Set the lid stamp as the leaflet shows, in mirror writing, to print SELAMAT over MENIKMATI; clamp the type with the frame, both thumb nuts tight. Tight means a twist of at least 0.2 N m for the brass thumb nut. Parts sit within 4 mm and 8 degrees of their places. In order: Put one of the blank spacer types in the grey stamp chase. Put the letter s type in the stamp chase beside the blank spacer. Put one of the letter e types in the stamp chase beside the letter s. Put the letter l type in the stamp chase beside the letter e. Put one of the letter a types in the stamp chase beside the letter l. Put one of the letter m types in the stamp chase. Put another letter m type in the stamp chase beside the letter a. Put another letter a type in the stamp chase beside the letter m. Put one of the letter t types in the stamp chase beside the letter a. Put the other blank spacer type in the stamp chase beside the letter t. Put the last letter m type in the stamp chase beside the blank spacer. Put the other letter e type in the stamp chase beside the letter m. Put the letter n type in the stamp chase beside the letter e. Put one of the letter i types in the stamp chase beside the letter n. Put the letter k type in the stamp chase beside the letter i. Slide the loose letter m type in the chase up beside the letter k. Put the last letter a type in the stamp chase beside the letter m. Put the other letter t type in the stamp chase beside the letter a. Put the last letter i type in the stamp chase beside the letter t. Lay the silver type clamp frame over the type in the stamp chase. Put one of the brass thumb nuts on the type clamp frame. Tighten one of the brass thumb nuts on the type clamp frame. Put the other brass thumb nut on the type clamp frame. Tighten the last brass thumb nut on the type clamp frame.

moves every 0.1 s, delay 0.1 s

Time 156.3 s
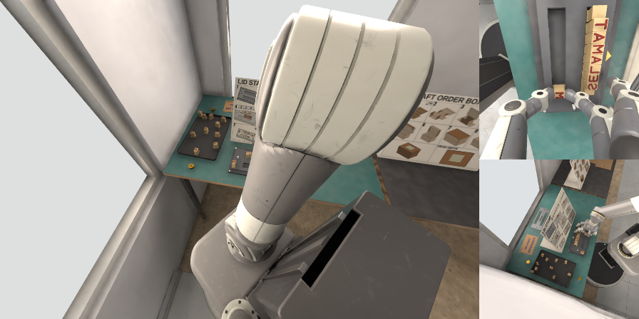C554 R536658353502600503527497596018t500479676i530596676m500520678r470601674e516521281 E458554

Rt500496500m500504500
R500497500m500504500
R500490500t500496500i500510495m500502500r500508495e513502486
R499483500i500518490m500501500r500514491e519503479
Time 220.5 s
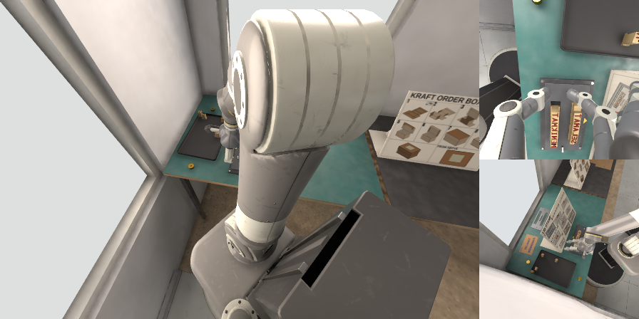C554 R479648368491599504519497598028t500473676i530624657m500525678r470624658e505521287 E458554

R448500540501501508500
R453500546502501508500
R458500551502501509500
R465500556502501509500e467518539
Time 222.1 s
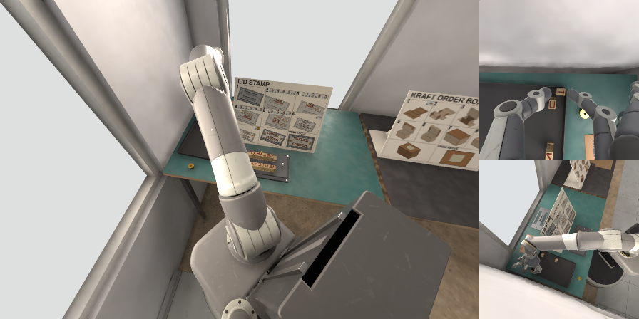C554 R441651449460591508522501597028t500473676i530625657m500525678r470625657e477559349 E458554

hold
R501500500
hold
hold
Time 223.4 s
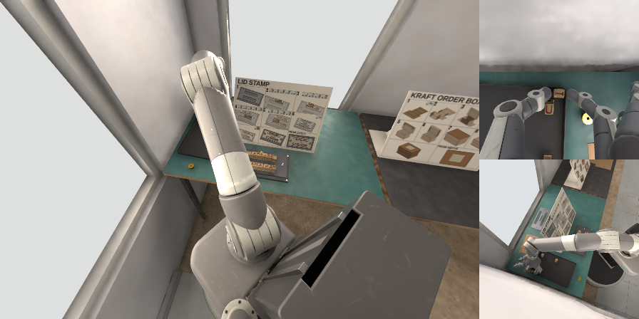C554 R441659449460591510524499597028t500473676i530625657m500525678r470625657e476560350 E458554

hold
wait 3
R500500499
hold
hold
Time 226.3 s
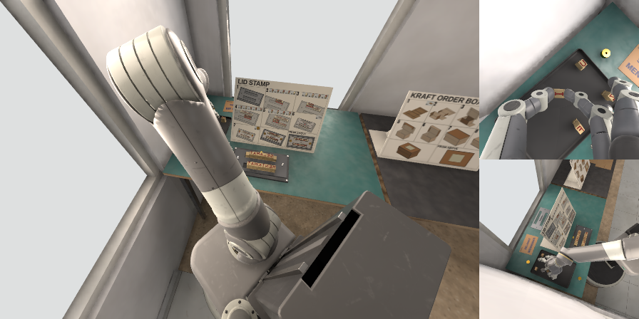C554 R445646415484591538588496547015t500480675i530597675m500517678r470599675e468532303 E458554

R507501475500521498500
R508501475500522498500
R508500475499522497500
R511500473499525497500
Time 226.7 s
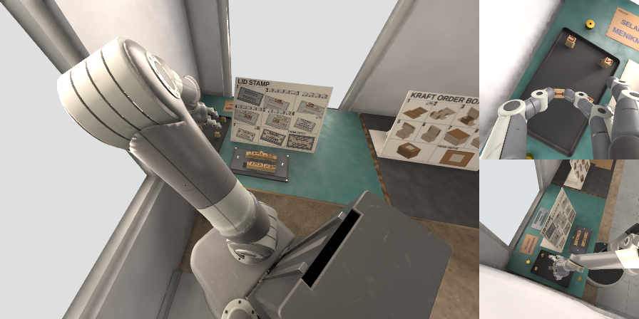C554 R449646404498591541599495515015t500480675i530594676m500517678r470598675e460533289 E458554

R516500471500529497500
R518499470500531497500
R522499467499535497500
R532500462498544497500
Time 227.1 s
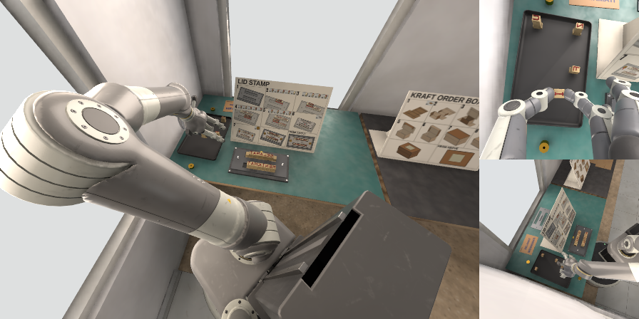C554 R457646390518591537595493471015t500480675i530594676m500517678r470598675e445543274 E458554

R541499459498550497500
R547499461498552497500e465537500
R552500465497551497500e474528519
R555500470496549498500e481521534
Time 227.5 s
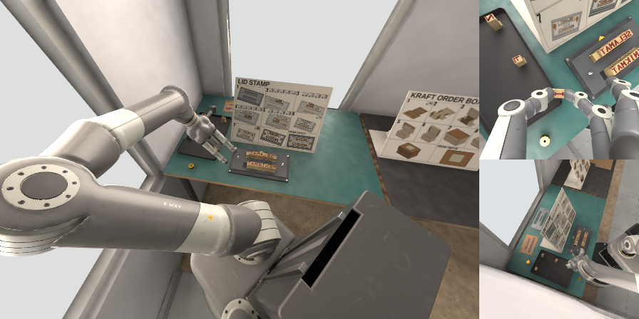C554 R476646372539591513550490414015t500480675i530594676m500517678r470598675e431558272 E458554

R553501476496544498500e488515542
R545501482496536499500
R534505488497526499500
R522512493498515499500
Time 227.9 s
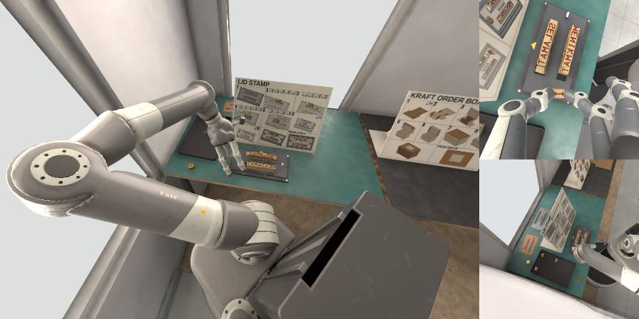C554 R497647362538591484492486401015t500480675i530594676m500517678r470598675e428562288 E458554

R510517497499507499500
R504516499
R501512499
R500505500
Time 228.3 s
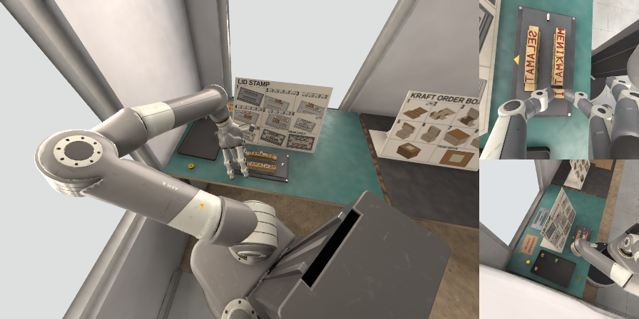C554 R501654360538590479482485403015t500480675i530594676m500517678r470598675e426566293 E458554

hold
hold
hold
hold
R502500500499501500500
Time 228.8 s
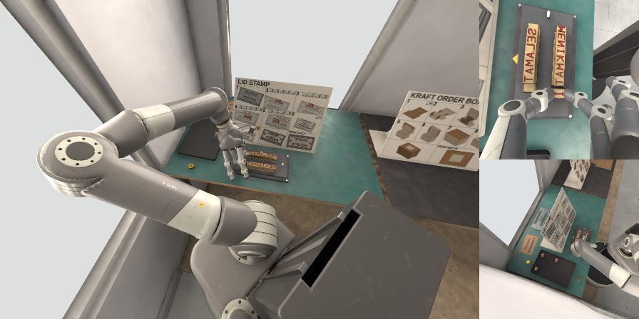C554 R501655360538590479482485403015t500480675i530594676m500517678r470598675e426566293 E458554

R504500501497502500500
R504501501
R503501500
R501501499
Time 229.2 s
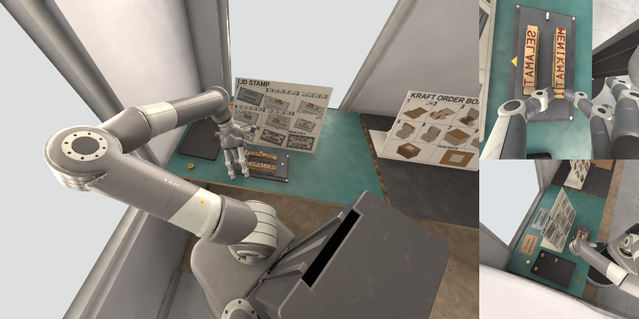C554 R503655360537590476480482404015t500480675i530594676m500517678r470598675e426566296 E458554

R500502500
R500503501
R501503501
R500504499503500499500
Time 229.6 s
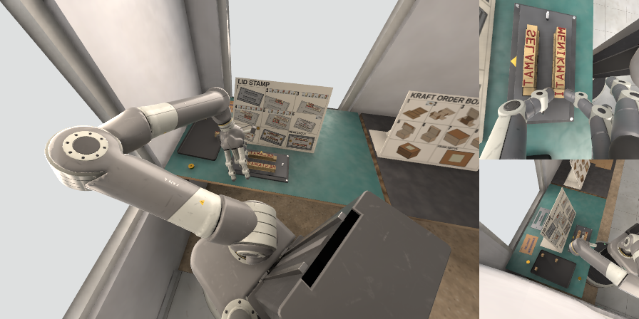C554 R503656361537590476480482404015t500480675i530594676m500517678r470598675e426567297 E458554

R499504498506500498500
R499502497507500498500
R500502497507500499500
R500502498505500499500
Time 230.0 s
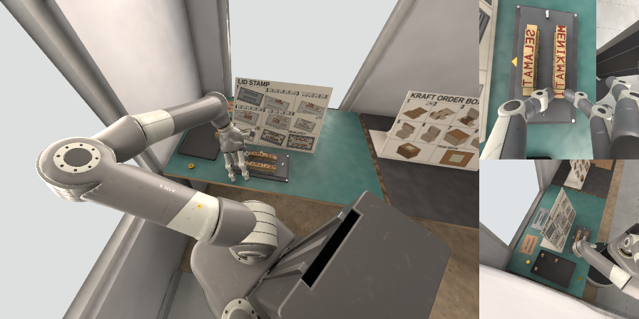C554 R503658360539591486480493402014t500479675i530594676m500517678r470598675e423570290 E458554

R500501499
R500501500501500500500
hold
hold
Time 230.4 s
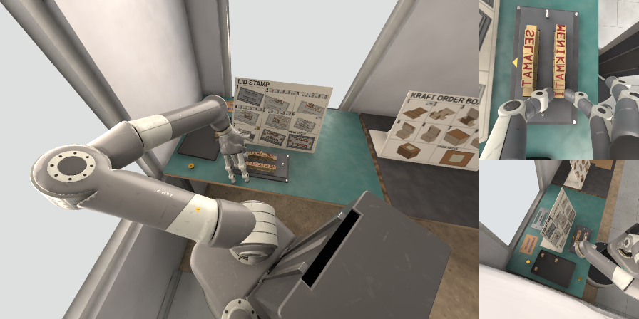C554 R503658360540591487480495402015t500480675i530594676m500517678r470598675e422571289 E458554

hold
Rt500507498m500489496r500499500
R500501500t500502499m500496499
R500500500t500499500m500501500r500501500
Rt500498500m500502500r500501500
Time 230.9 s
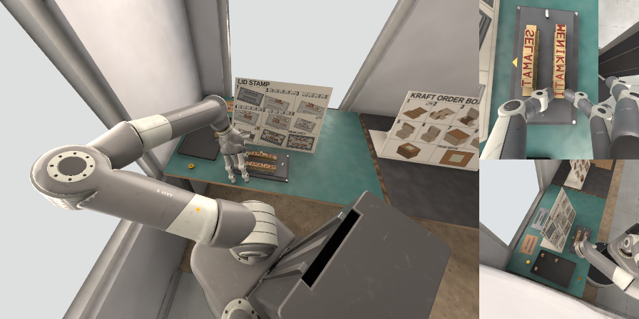C554 R503658360540591487480495402016t500479675i530594676m500519678r470597675e422571289 E458554

R500499500t500497500m500503500
R500498500t500496500m500504500
R500495500t500495500i500513493m500505500r500513492e504494498
R500491500t500497500i500517491r500519488e504492497
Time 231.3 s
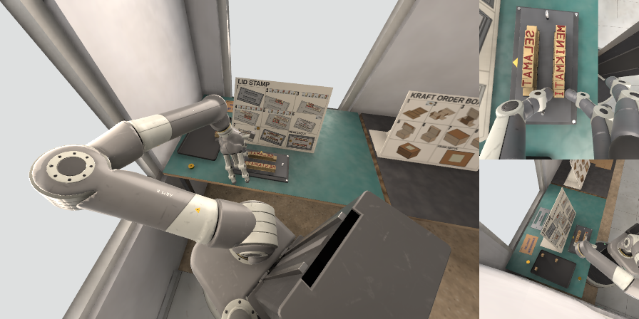C554 R503657359540591487480495402024t500475676i530596675m500523679r470600674e423570288 E458554

R500486500i500522488r500520487
R500481500i500515491r500514490
R500477500i500512491r500509493
R500475500i500507494r500505495
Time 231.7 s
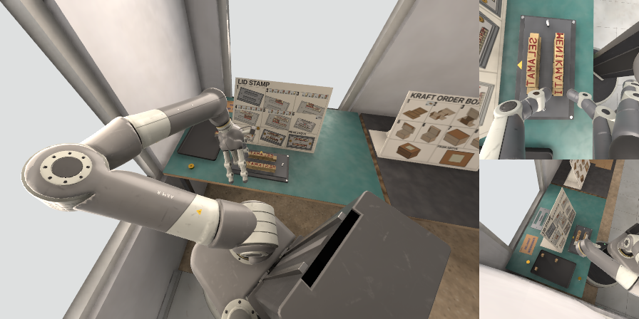C554 R503647359540591488480495402028t500474676i530618663m500525679r470622660e425566286 E458554

R501476500i500505496r500503497
R501480500i500505496r500504496
R500486500i500503497r500505496
R500492500
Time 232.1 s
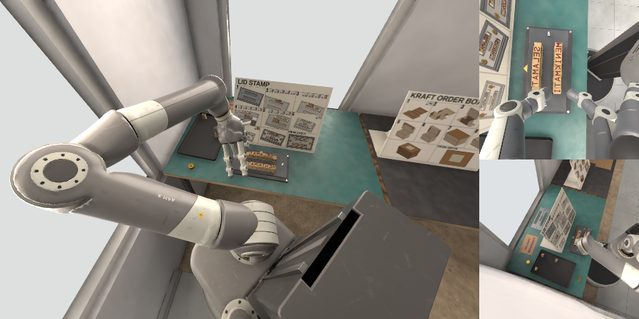C554 R503640359540591487480495402028t500474676i530623659m500525679r470622660e427563283 E458554

R500497500i500503498
R500499501i500504496r500501499
Ri500502498
R500500500i500501499
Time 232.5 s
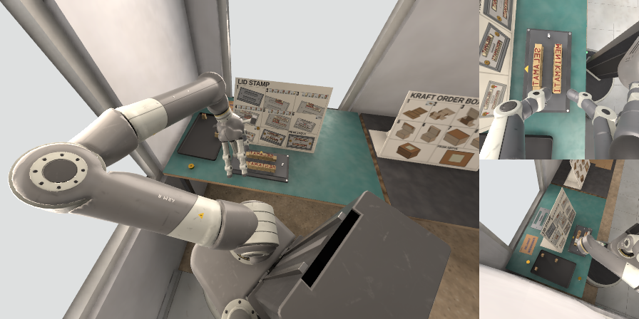C554 R503639359540591487480495402028t500474676i530625657m500525679r470625657e427563283 E458554

hold
R500496500e503493500
R500490500e503487500
R500485500e501483500
R500480500e500480500
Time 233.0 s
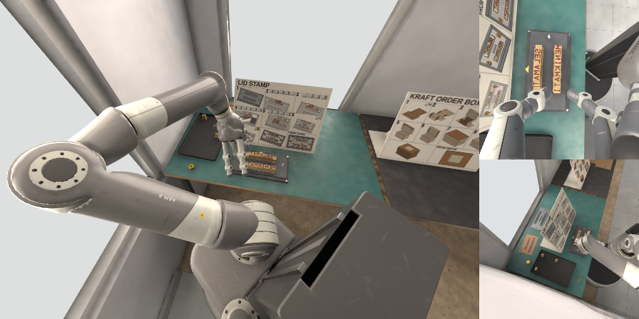C554 R503638359540591487480495402028t500474676i530625657m500525679r470624657e427561283 E458554

R500474500e501478500
R500473500e501477500
R500477500e501478500
R500480500e500479501
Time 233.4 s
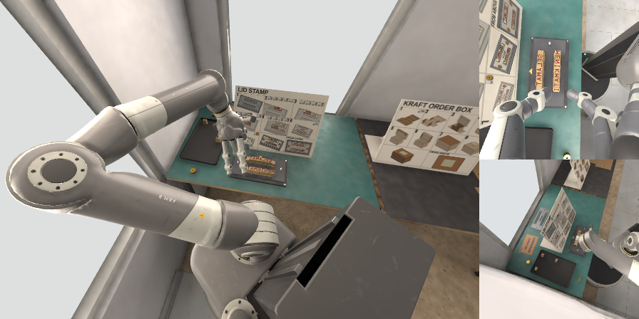C554 R503637360540591487480495402028t500474676i530625657m500525679r470624657e428560283 E458554

R501479500e500479501
R501479500e500479501
R500480500e500480501
R500480500e500480500
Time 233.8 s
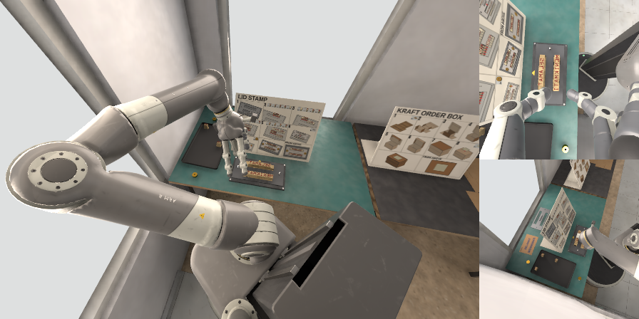C554 R503637360540591487480495402028t500474676i530625657m500525679r470624657e428560283 E458554

R500481500e500480500
R500480500e500480500
R500480500e500480500
R500481500e500480501
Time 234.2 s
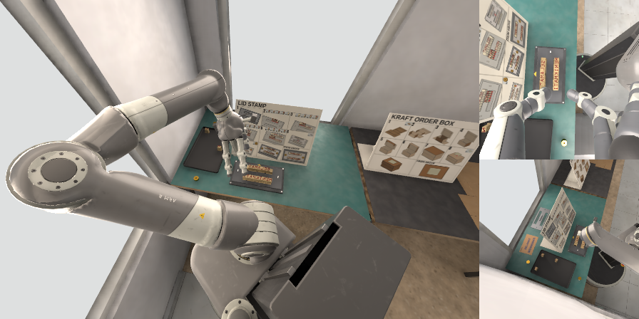C554 R503637360540591487480495402028t500474676i530625657m500525679r470624657e428560283 E458554

R500486500e499481502
R500492500e499488502
Re499497501
hold
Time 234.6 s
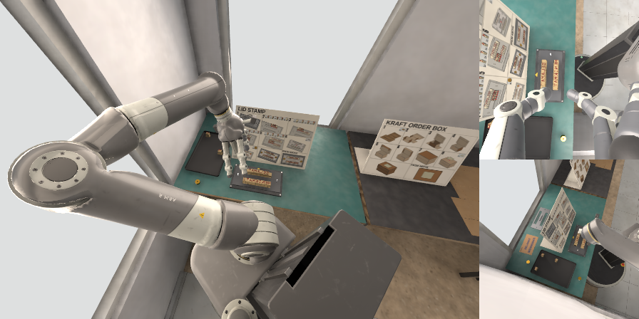C554 R503639359540591487480495402028t500474676i530625657m500525679r470625657e427562283 E458554

hold
hold
R503491505t500497500m500503499
R507481512500498500500t500488500m500511499
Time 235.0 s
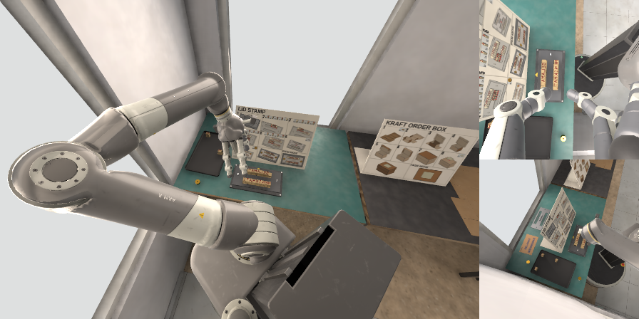C554 R503637360540591487480495402029t500473676i530625657m500525678r470625657e428562284 E458554

R514474523500494502500t500480500m500519500
R520471532500488503500t500482500m500517500
R527477542501476505500m500511500e537463518
R530487547501466508500t500494500m500505500e539465520
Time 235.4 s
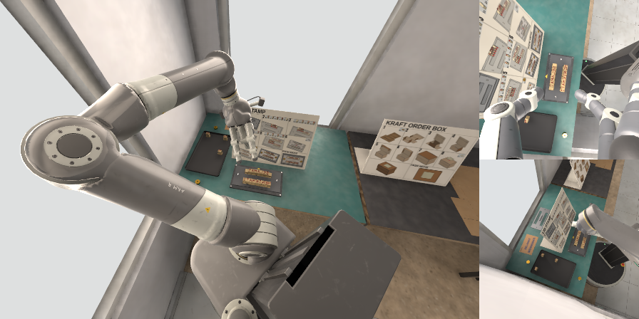C554 R511626374537593495501494400065t500455676i530625657m500544678r470625657e439550292 E458554

R529493545500462509500e532477525
R525497541500462508500e528485527
R522499537500464508500e532485527
R520500531499469506500e538482523
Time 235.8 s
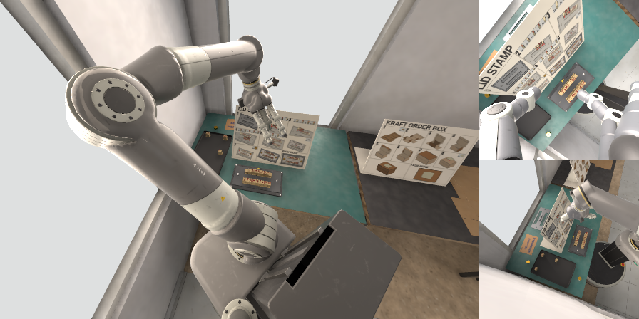C554 R522625393522597510555496417069t500453676i530625657m500545678r470625657e454541305 E458554

R518500527498474505500e540483520
R515500525498475505500e537488521
R515500525498476505500
R516500527498478504500
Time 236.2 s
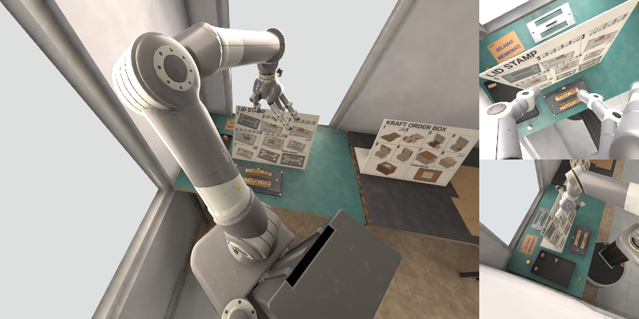C554 R530625405510599512583498444069t500453676i530625657m500545678r470625657e471536315 E458554

R517500528497480503500
R516501528497481503500
R516501529497482502500
R521501536498485502500
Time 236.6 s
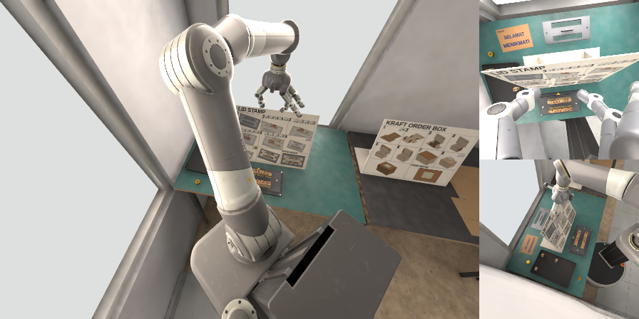C554 R537624417504600508596499471069t500453676i530625657m500545678r470625657e482539330 E458554

R525501544499489501500
R528502547499493501500
R527501547
R526502545
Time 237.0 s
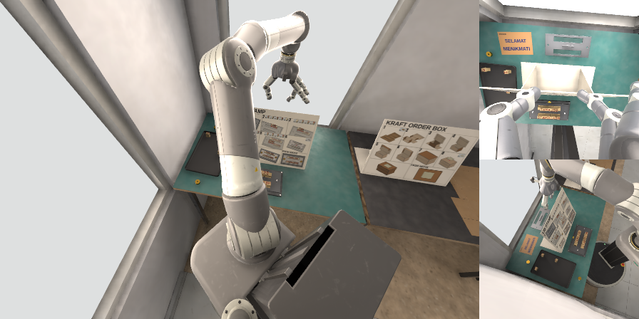C554 R550624440502600505599499483069t500453676i530625657m500545678r470625657e495553350 E458554

R524505541
R522508537
R517514530
R512521523
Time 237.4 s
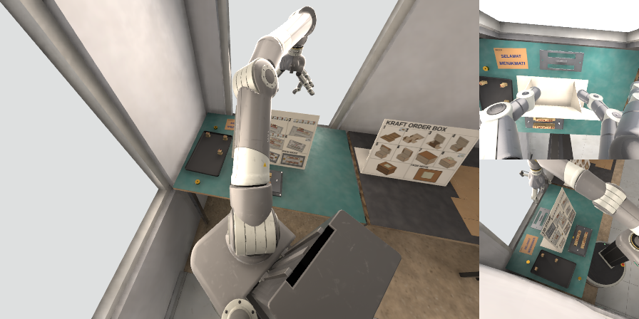C554 R558628453502600505599499483069t500453676i530625657m500545678r470625657e512570362 E458554

R506527514
R502531506
R499535501
R498538500
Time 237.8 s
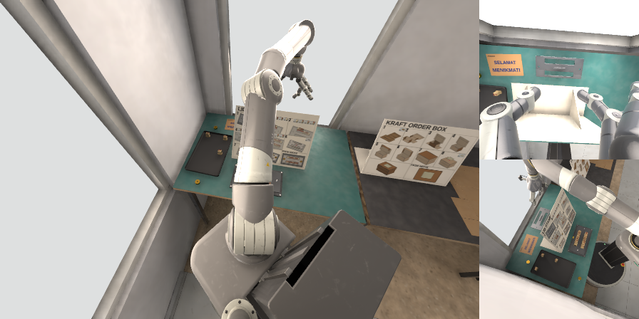C554 R560641457501600506599500483069t500453676i530625657m500545678r470625657e513576366 E458554

R500540500
R500541500e489510505
R500541500e491512505
R500541500e493512504
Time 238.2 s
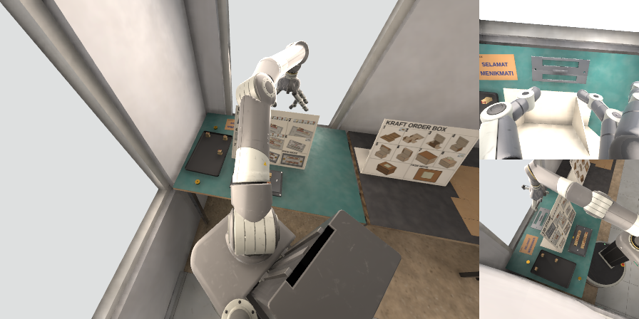C554 R560659457501600506599500483069t500453676i530625657m500545678r470625657e510580368 E458554

R500540500e494514505
R500538499
R500535499
R500532500
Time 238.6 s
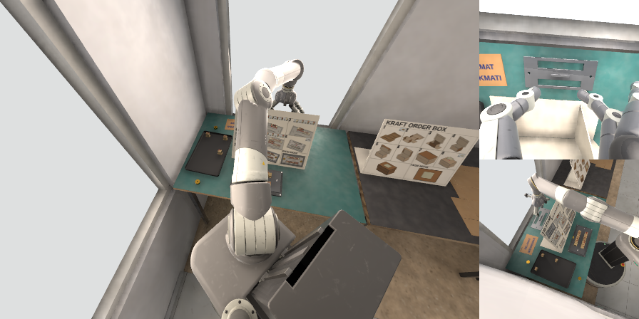C554 R560676457501600506599500483069t500453676i530625657m500545678r470625657e509587370 E458554

R500528500
R499523500
R500516500
R500510500
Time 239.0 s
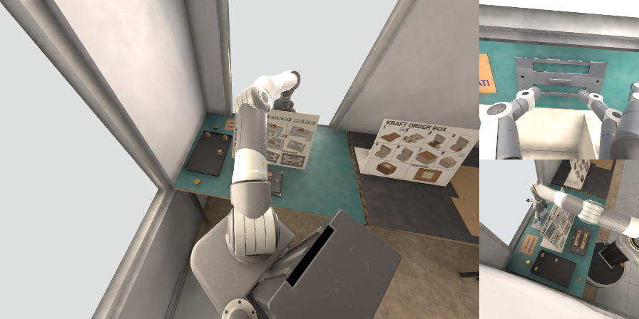C554 R560687457501600506598500483069t500453676i530625657m500545678r470625657e509592372 E458554

R500504500
hold
hold
R500500500
hold
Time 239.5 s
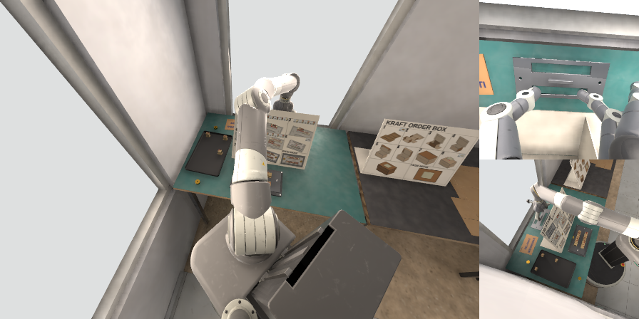C554 R560688457501600506598500483069t500453676i530625657m500545678r470625657e509592372 E458554

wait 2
R502503504
R504506507501501500500
R503509504
R501509501
